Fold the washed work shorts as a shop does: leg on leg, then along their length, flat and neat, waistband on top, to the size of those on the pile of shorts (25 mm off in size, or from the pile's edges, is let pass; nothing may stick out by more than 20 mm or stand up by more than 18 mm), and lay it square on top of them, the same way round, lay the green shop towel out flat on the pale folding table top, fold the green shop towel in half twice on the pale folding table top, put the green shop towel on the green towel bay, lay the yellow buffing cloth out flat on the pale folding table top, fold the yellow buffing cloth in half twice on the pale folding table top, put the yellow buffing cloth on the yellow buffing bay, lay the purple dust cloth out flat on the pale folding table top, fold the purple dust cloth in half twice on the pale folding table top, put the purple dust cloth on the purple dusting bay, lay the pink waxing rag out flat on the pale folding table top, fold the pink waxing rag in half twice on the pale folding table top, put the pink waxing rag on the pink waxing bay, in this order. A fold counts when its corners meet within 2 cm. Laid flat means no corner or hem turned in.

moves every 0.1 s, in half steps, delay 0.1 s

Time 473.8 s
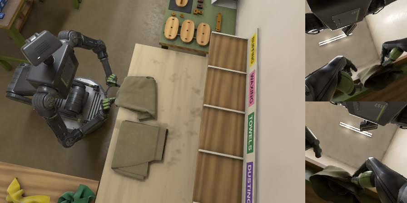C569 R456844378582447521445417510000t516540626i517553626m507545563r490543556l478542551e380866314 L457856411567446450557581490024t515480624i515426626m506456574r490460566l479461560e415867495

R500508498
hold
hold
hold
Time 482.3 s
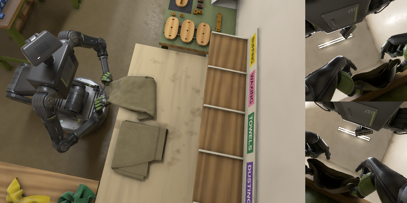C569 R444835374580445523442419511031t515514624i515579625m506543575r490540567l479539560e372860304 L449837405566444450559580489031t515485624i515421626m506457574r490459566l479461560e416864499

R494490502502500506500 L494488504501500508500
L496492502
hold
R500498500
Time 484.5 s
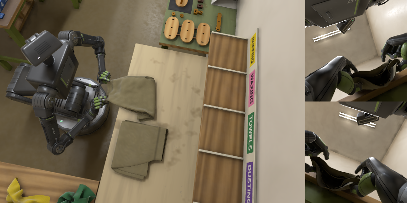C569 R445833374592466521464407506021t515521624i515571625m506543574r490540566l478539559e367858301 L448835406573456449547588492019t515477624i515430625m506457573r490460566l478461559e412864502

R506496498503500522500t500500501 L500498500501502510500i500498500
R506494500503500522500t500500501m500500501 L500498500501500510500
R506494498503500520500t500501500l501500500 L500500500501500510500
R506496498503500518500 L502500502501500508500
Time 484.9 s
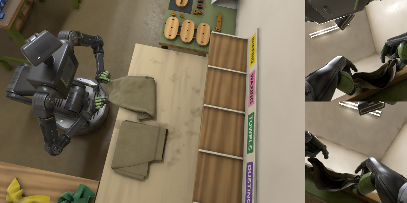C569 R446832374596479521478403504021t515521625i515572625m506543574r490540566l478539560e364857300 L448835405576461448541591492021t515478624i515429625m506457574r490460566l479461560e411865503

R504498500503500516500 L502500502501500508500
R504496500503500512500 L500500500502500506500
hold
hold
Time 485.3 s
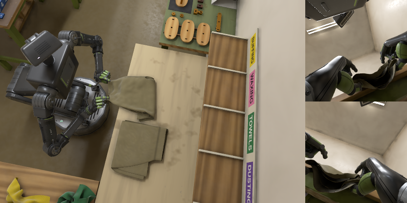C569 R447832373597489521488401502021t515521624i515572625m506543575r490540566l479539560e363856299 L448835406578466447537593493021t515478624i515428625m506457574r490460566l479461560e409865504

hold
hold
hold
R502500500
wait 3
R504502500t500505500i500497500 L502502502t500495500i500504500
R504504500 L504504502
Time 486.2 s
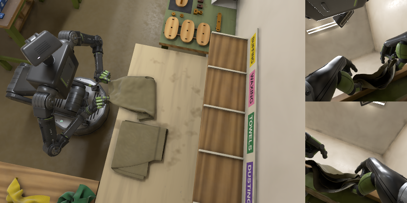C569 R448833373597489521488401502020t515522624i515572625m506543575r490540566l479539560e363856299 L448836406578465447537593493020t515478624i515429625m506457574r490460566l479461560e409865504

R504506500t500505500i500496500 L504506500i500504500
R504504500t500505500i500497500 L502504498t500496500i500504500
Ri500496500 L502502498i500504500
Rt500504500 Lt500496500i500504500
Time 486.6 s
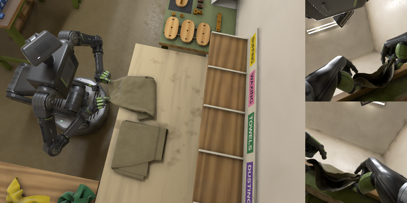C569 R448834373597489521488401502013t515528625i516568625m506543575r490540566l479539560e363856299 L449837406578465447537593493013t515473624i516434625m506457574r490460566l479461560e410865504

Rt500504500i500496500 Lt500496500i500505500
Rt500504500i500496500 Lt500496500
Rt500505500i500496500 Lt500496500i500505500
Rt500505500i500496500 Lt500496500i500505500
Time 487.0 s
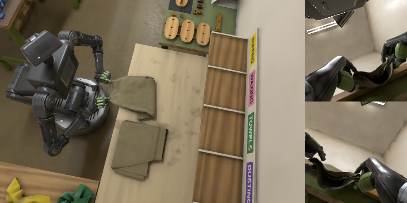C569 R448834373597489521488401502006t515532625i516564625m506543575r490540566l479539560e363856299 L449837406578465447537593493006t515469624i516439625m506457574r490460566l479461560e410865504

Rt500505500i500496500 Lt500496500i500505500
Rt499506499i500496500 Lt500496500i501505500
Rt499506499i500495500 Lt500495500i501505500
Rt500505500i501495500 Lt500495500i501506500
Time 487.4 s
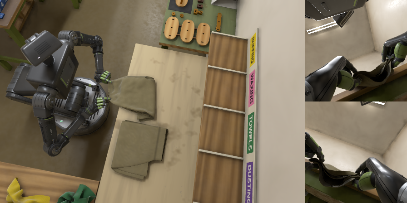C569 R448834373597489521488401502000t515537625i516560626m506543575r490540566l479539560e363856299 L449837405578465447537593493000t515465625i516444626m506457574r490460566l479461560e410865504

Rt500505500i501494500 Lt500494500i501506499
Rt500506500i501493500 Lt500493499i501507498
Rt500508499i501492499 Lt500491499i501507498
Rt500504498 Lt500492498r500500499l500500499
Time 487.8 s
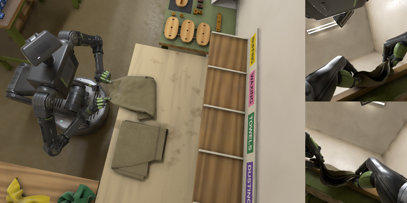C569 R448834373597489521488401502000t515538626i516558627m506543575r490540566l479539560e363856299 L449837405578466447537593493000t515463626i517446626m506457574r490460566l479461560e410865504

Rt501510497i502489497m500500499 Lt501487496i502512496m500500497r500500497l501500498
Rt501515495i502485495m500500497r500500497l500500498 Lt501484494i502517494l501500497
Rt501519494i502483494 Lm500500497r500500497
Rt501518494m500500497r500500497l501500497 Lm500500497r500500497l501500497
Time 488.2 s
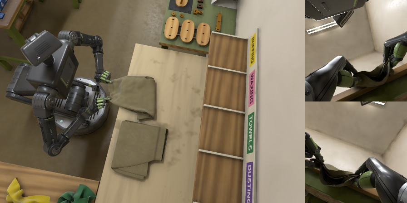C569 R448834373597489521488401502000t515538626i516555627m506543573r490540564l479539558e363856299 L449837406578466447537593493000t515463626i516447626m506457572r490460564l479461558e410865504

Ri503484494m500500497r500500497l501501497 Lm500500497r500500497
Rm500500497 Lm500500497r500500497l501500498
Rm500500497r500500497l500500498 Lm500500497r500500497l500500498
Rm500500497r500501497l500500498 Lm500500497l500500498
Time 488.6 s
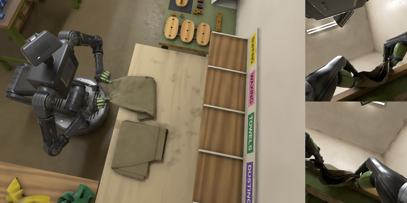C569 R448834373597489521488401502000t515539626i516556627m506543569r490540561l479540555e363856299 L449837406578466447537593493000t515463626i516447626m506457568r490460560l480461555e410865504

Rm500500497l500500498 Lm500500497r500499497l500499498
Rm500500497r500501497l500501498 Lm500500497
Rm500500497r500501498l500501498 Lm500499498l500499499
Rm500501498 Lm500499498r499499499l500499499
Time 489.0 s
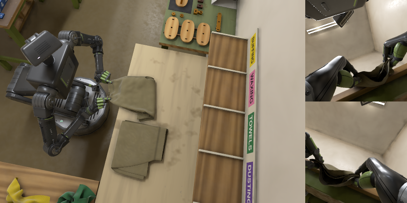C569 R448834373597489521488401502000t515539626i516556627m506544565r490541557l479540552e363856299 L449837406578466447537593493000t515463626i516447626m506456564r490459557l479460552e410865504

Rm500501498r500501499l500501499 Lm500499499
R500496502r500501499 L500494500r500499499l500499499
R500486502m500501499l500501499e496490504 L500486500r500499499l500499499e498488500
R502476500r499501499e494478504 L502476502r500498499e498474500
R502468500e498466502 L502468502e500464500
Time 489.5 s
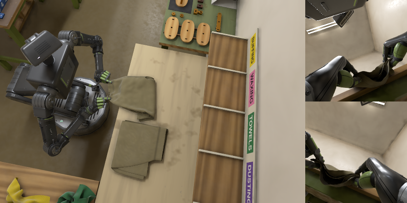C569 R448832373597489521488401502000t515539626i516556627m506545563r490542556l478541551e363856299 L449835405578466447537593493000t515463626i516447626m506455563r490458556l478459551e409864504

R502460500e500462500 L500460500e500460500
R500450500e500458500 L500452500e500458500
R500448500e500456498 L502448500e502458500
R502452500e502458498 L502452500e502458500
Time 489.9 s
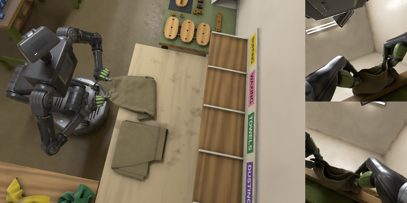C569 R448824373597489521488401502000t515539626i516556627m506545563r489543556l478542551e362848300 L449827406578465447537593493000t515463626i516447626m506455563r490457556l478458551e409855504

R502458500e502460500 L502458500e500458500
R500458500e500460500 L500460500e500458500
R500458500e500460500 L500458500e500460500
R502460500e500460500 L500458500e500460500
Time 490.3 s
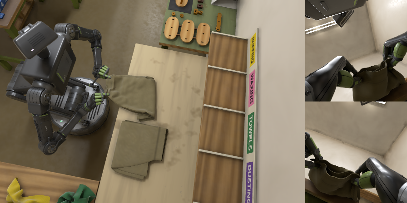C569 R448814373597489521489401502000t515539626i516556627m506545563r489543556l478542551e362838299 L449817405578466447536593493000t515463626i516447626m506455563r490457556l478458551e410847504

R502458500e500460500 L502458502e500460500
R500458500e500460500 L502460502e500460500
R500460500e500460500 L500462500e500460500
R500462500e500460502 L500462500e500460498
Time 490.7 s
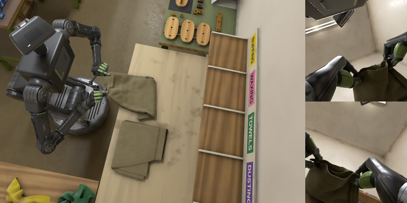C569 R448804373597489521489401502000t515539626i516556627m506545563r489543556l478542551e362828299 L449807406578466447536593493000t515463626i516447626m506455563r490457556l478458551e410836504

R500460502e500460502 L500458500e500460498
R500458502e500460502 L500458500e500460500
R500456500e500460500 L500458500e500460500
R500460500e500460500 L500460500e500460500
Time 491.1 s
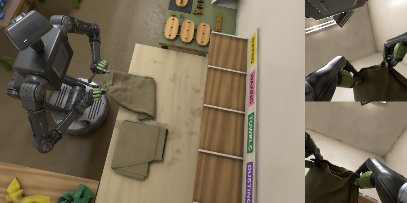C569 R448796373597489521489401502000t515539626i516556627m506545563r489543556l478542551e362821299 L449800405578466447537593493000t515463626i516447626m506455563r490457556l478458551e410829504

R500460500e500460500 L502460502e500460500
R500458500e502460500 L502460502e500460500
R500458500e502460500 L500460500e500460500
R500458500e500460500 L500458500e500460500
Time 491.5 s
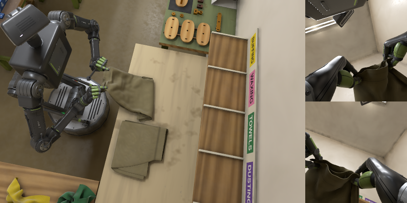C569 R448788373597489521489401502000t515539626i516556627m506545563r489543556l478542551e362812299 L449791406578466447536593493000t515463626i516447626m506455563r490457556l478458551e410820504

R500462500e500462502 L500460500e500460500
R500460502e500460502 L500460500e500460500
R500458502e502460502 L500458500e500458500
R500458500e500458500 L500458502e500458500
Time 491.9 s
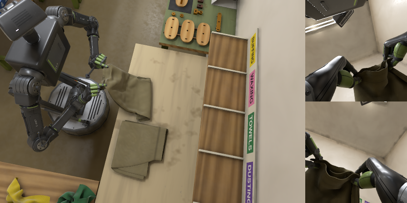C569 R448778373597489521489401502000t515539626i516556627m506545563r489543556l478542551e362802299 L449781405578466447536593493000t515463626i516447626m506455563r490457556l478458551e410809504

R500464500e500460500 L500464502e498460500
R500474500e500466502 L500474500e498466498
R500482502 L500484500
hold
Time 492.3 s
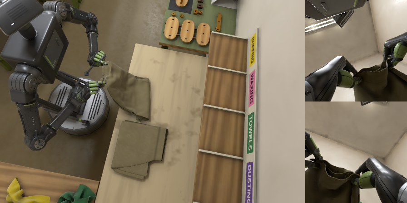C569 R448772373597489521488401502000t515539626i516556627m506545563r489543556l478542551e362795300 L449775406578466447536593493000t515463626i516447626m506455563r490457556l478458551e409803504

hold
hold
hold
hold
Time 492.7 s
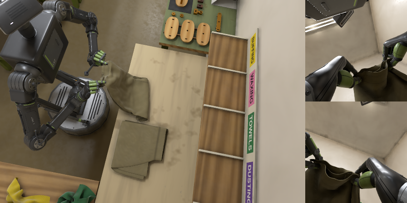C569 R448771373597489521489401502000t515539626i516556627m506545563r489543556l478542551e362795300 L449775405578466447536593493000t515463626i516447626m506455563r490457556l478458551e409803504

hold
hold
R504492498500500502500 L508490501500500506500
R510486497502500504500 L518480499501500512500
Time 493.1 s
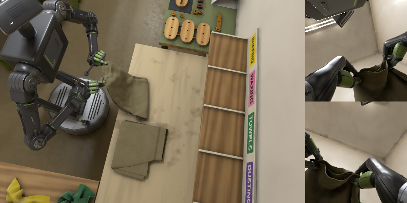C569 R449771373597490521489401502000t515539626i516556627m506545563r489543556l478542551e362795299 L450774405578467447535593493000t515463626i516447626m506455563r490457556l478458551e409803504

R516478493501500508500 L524472498503500516500
R523474491501502510500 L530466500505500520500
R529468490501502512500 L538462499506500526500
R531466490501500512500 L542458497506500528500
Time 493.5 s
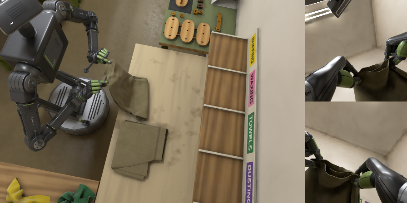C569 R453767371598495520495400501000t515539626i516556627m506545563r489543556l478542551e363794299 L455769405582479447523597496000t515463626i516447626m506455563r490457556l478458551e410802505

R531464490503500512500 L544456495504498528500
R531464492503502512500 L543456493504498528500
R528460494501500514500 L538456495506500530500e515498483
R530458494501500514500 L538454497506500528500
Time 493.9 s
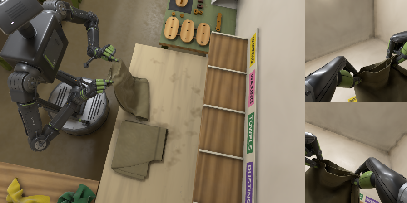C569 R460760369598505520505400499000t515539626i517555627m506545563r489543556l478542551e367793298 L465761403585499447501600500000t515464626i516448626m506455563r490457556l478458551e411802503

R533456492503500514500 L540454499504500524500
R535456492503500516500 L542456501503500522500
R536454494503500518500 L542454497503500520500
R540454495503502520500e563460488 L541452493505500520500e567460480
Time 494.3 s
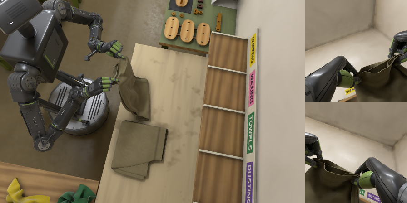C569 R468752368597516521517401497000t515538626i517555627m506545563r489543556l478542551e375790298 L474752403583516446483598503000t515464626i516448626m506455563r490457556l478458551e419800500

R540450495503500520500 L541450493505500520500
R539448493503500520500 L539450493503500520500
R537448492505500520500 L537450492503500520500
R537446492505500518500 L535448492505500520500e561442480
